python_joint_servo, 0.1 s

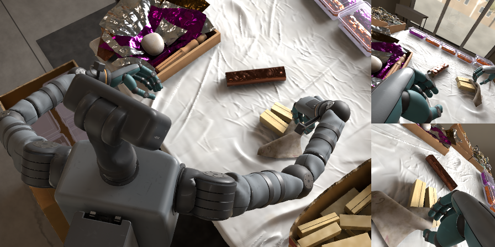R joints 38 39 -17 47 74 -66 -65, 519 -348 60, 0 0 -100, 76 65 0, 26, tips 15 27 125, 21 67 125, 4 67 125, -12 68 122, -28 70 109. L joints 45 46 -64 76 134 -37 -14, 492 82 155, -23 -84 -50, -97 26 0, 22, tips 15 -28 124, 21 -65 125, 4 -66 125, -12 -66 122, -28 -68 109. Torso joints 752. Camera -466 -324 1605, 51 17 -85, 23 -97 -6
right.servo_j([0.665, 0.676, -0.301, 0.816, 1.295, -1.145, -1.132])
right.gripper.move(0.026)
right.move_thumb(0.015, 0.027, 0.125)
right.move_index(0.021, 0.067, 0.125)
right.move_middle(0.004, 0.067, 0.125)
right.move_ring(-0.012, 0.068, 0.122)
right.move_little(-0.028, 0.070, 0.109)
left.servo_j([0.782, 0.810, -1.110, 1.318, 2.341, -0.645, -0.236])
left.gripper.move(0.022)
left.move_thumb(0.015, -0.028, 0.124)
left.move_index(0.021, -0.065, 0.125)
left.move_middle(0.004, -0.066, 0.125)
left.move_ring(-0.012, -0.066, 0.122)
left.move_little(-0.028, -0.068, 0.109)
torso.move(0.752)

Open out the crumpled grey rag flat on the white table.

right.servo_j([0.672, 0.655, -0.300, 0.763, 1.296, -1.122, -1.175])
right.move_middle(0.004, 0.068, 0.125)
